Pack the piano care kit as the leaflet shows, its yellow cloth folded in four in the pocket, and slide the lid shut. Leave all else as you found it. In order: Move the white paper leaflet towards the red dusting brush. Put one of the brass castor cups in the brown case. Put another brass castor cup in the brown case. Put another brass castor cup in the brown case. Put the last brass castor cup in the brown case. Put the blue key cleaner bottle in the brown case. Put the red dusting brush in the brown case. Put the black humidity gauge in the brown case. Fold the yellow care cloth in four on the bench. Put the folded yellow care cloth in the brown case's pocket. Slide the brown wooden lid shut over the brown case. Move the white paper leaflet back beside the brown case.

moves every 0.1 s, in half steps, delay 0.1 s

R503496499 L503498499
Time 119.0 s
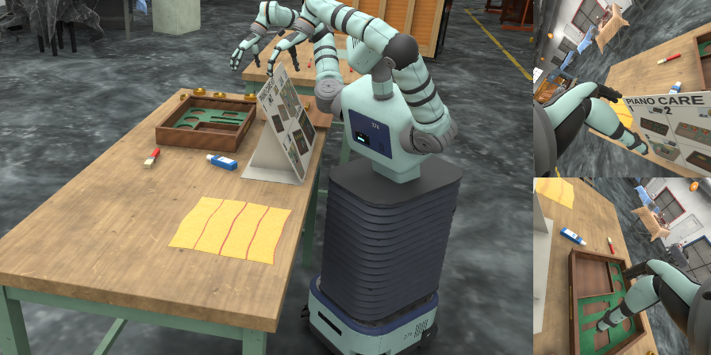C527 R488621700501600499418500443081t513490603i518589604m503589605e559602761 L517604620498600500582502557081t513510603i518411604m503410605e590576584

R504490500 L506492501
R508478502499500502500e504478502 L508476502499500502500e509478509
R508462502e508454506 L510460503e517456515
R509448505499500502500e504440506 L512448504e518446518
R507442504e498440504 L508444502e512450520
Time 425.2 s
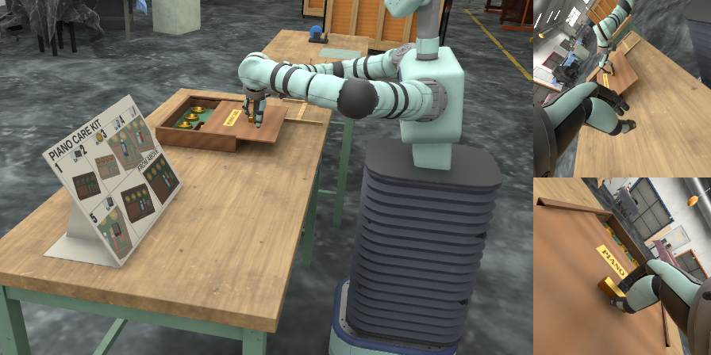C527 R493664692487599505401486510010t511526604i514549605m504549605e575635741 L499635594501600502502502400019t513476605i518445606m504445606e554591527

R492498503
R492496503
R490496502
R490498502
R490496502t504525490i503482492m500493497
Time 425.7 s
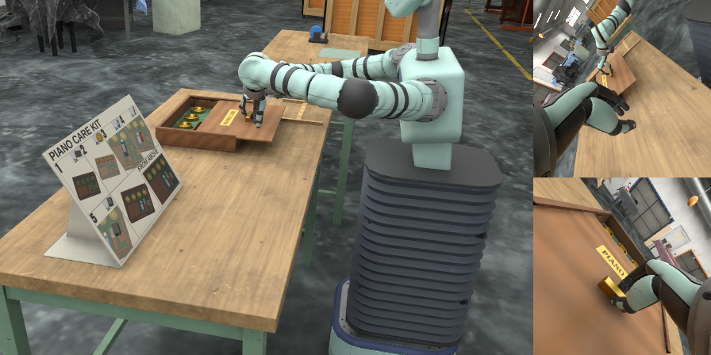C527 R490664693487599505401486510010t511526604i514549604m504549605e574634740 L499635594501600502502502400019t513476605i518445606m504445606e554591527

R492496503
R491496504
R491496504
R490496502
R490496502
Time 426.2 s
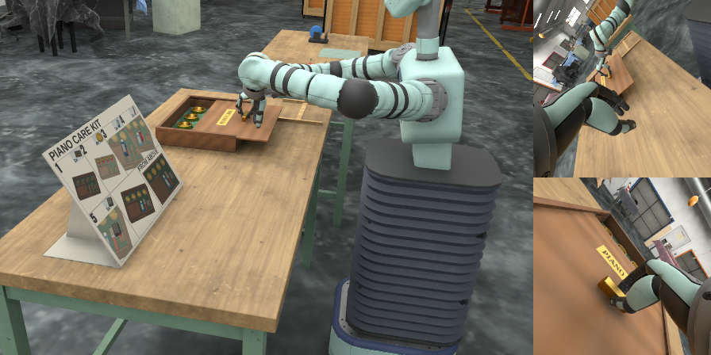C527 R486664693487599505401486510010t511526604i513549604m503549605e573634739 L499635594501600502502502400019t513476605i518445606m504445606e554591527

R493496501
R493496501
R492498503
R492498503
R492498503
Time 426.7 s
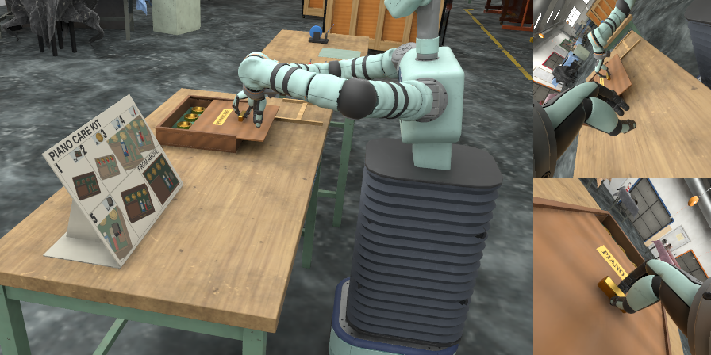C527 R483664694487599505401486510010t511526604i514549604m503549605e571633737 L499635594501600502502502400019t513476605i518445606m504445606e554591527

R491498504
R491498504
R492498503
R492498503
R492498503
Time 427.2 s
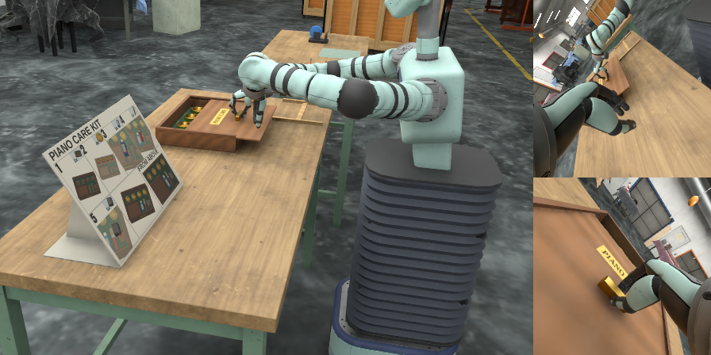C527 R481664694487599505401486510010t512526604i514549604m503549605e570633736 L499635594501600502502502400019t513476605i518445606m504445606e554591527

R492498503
R491498504
R489498504t502525489
R489498504
R492498503
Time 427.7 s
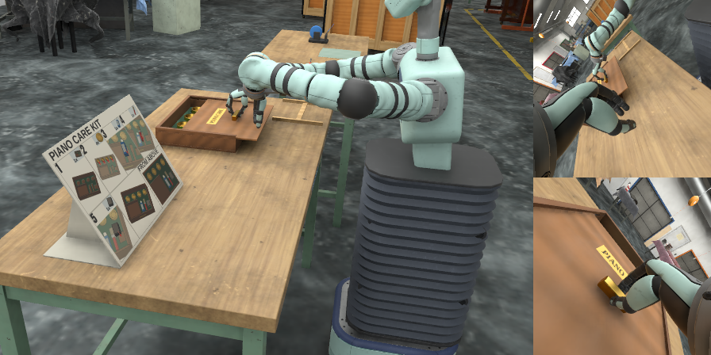C527 R477664695487599505401486510010t511526604i514549604m503549605e568632734 L499635594501600502502502400019t513476605i518445606m504445606e554591527

R492498503
R490498502
R507498499
hold
hold
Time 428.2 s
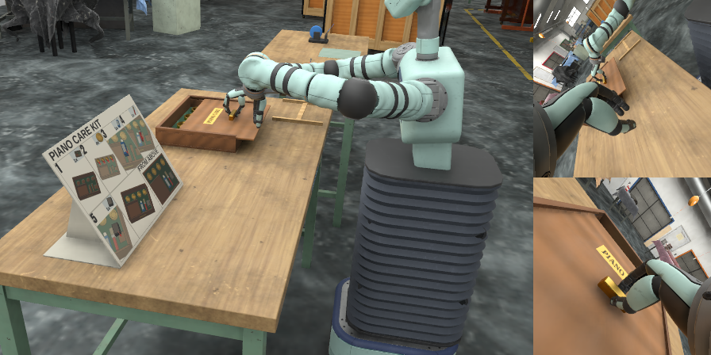C527 R476664695487599505401486510010t511527604i514549605m503549605e568632733 L499635594501600502502502400019t513476605i518445606m504445606e554591527

hold
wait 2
R500498500
R495498502
R492498503
R489498504
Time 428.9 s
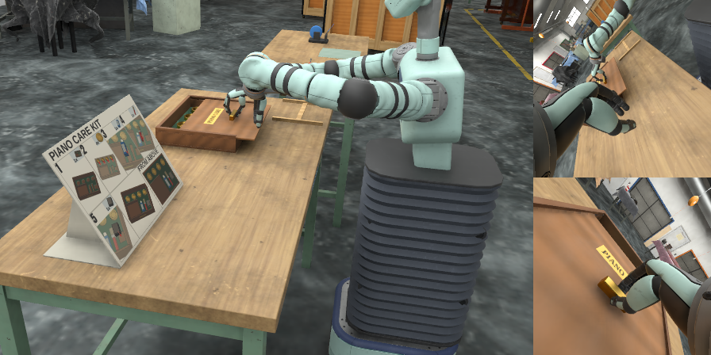C527 R475664695487599505401486510010t511526604i514549605m503549605e568632733 L499635594501600502502502400019t513476605i518445606m504445606e554591527

R488498505
R491498504
R492496503
R489496504
R489496504
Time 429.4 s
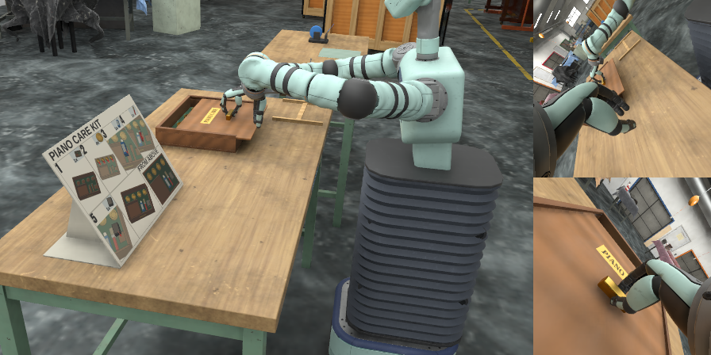C527 R472664696487599505401486510010t511526604i514549605m503549605e566631731 L499635594501600502502502400019t513476605i518445606m504445606e554591527

R492496503
R492498503
R492498503
R490498502
R489496504t501525490
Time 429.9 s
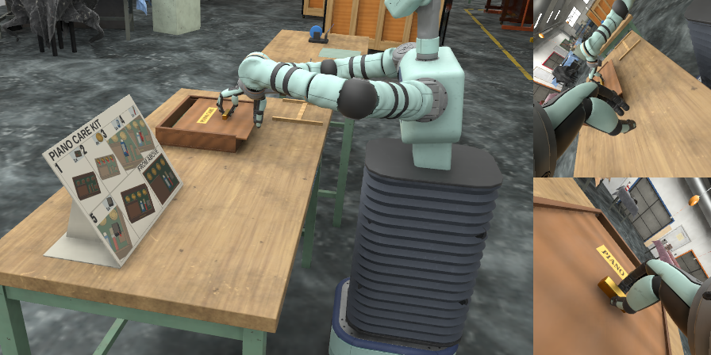C527 R469664696487599505401486510010t511526604i514549605m503549605e565630728 L499635594501600502502502400019t513476605i518445606m504445606e554591527

R489496504
R492496503
R492496503
R492496503
R492496503
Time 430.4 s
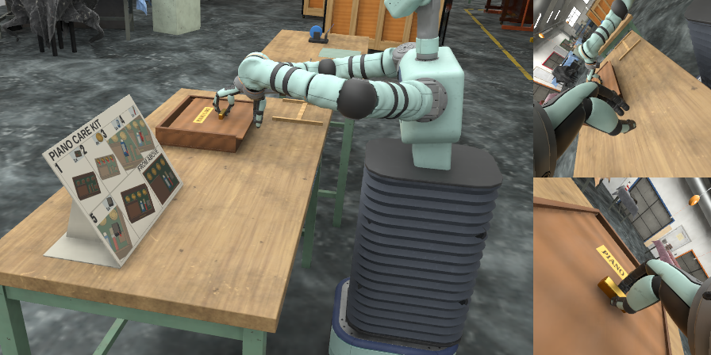C527 R465664697487599505401486510010t511526604i514549605m503549605e563629726 L499635594501600502502502400019t513476605i518445606m504445606e554591527

R492496503
R491496504
R494496504
R495496502
R495496502
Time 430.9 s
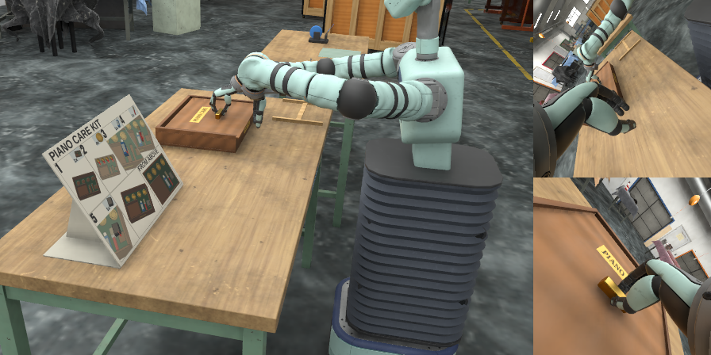C527 R463664697487599505401486510010t511526604i514549605m503549605e561628723 L499635594501600502502502400019t513476605i518445606m504445606e554591527

R496496503
R496496503
hold
R500498500
hold
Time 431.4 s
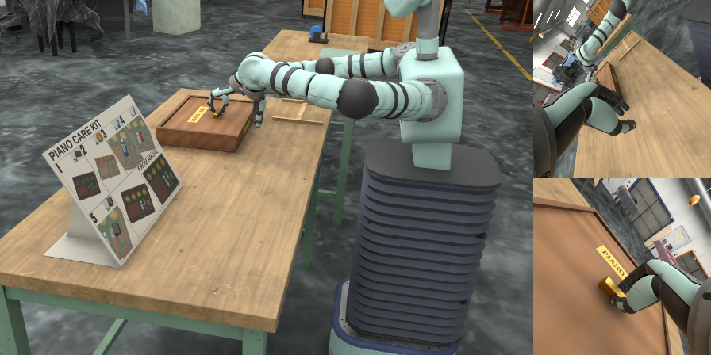C527 R461664697487599505401486510010t510526604i514549605m503549605e560627721 L499635594501600502502502400019t513476605i518445606m504445606e554591527

R501498503
R499498502
R499496502
R499496502
R498496504
